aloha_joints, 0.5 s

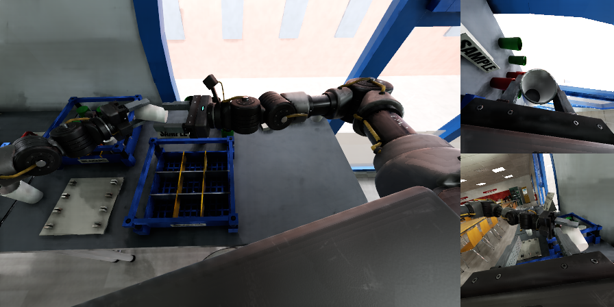R joints 74 37 -88 125 0 -18 -105, 494 42 1141, 34 94 -7, 94 -34 0, 68. L joints 77 48 -98 104 5 -2 -24, 637 112 1063, 56 -81 -18, -6 -25 97, 56. Torso joints 765. Base. Head -17 54. Camera 120 -21 1450, 56 -17 -81, -29 -96 0
[1.341, 0.831, -1.718, 1.816, 0.096, -0.037, -0.415, 0.51, 1.284, 0.640, -1.542, 2.176, 0.006, -0.321, -1.833, 0.62, 0.765, 0.000, 0.000, 0.000, -0.299, 0.949]

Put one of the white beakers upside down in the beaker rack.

[1.008, 0.942, -1.620, 2.056, 0.540, 0.062, -0.232, 0.42, 1.281, 0.641, -1.543, 2.174, 0.008, -0.319, -1.837, 0.61, 0.766, 0.000, 0.000, 0.000, -0.299, 0.949]
